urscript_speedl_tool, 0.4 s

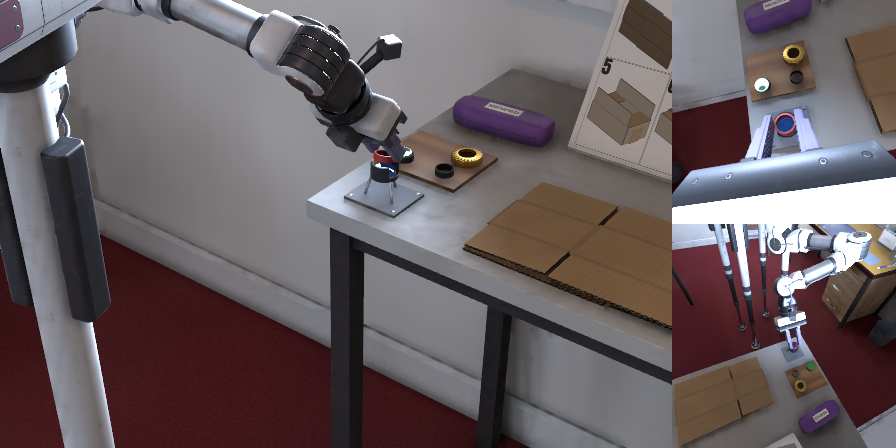R 61 707 1299, 40 78 49, 78 -1 -62, 29. Base. Camera 785, 0 54 84, 100 1 0

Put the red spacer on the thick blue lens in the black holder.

speedl(in_tool([-0.006, -0.001, 0.010, 0.00, 0.02, 0.01]), a=5)
rq_move(204)
set_base([0.000, 0.000, 0.000])
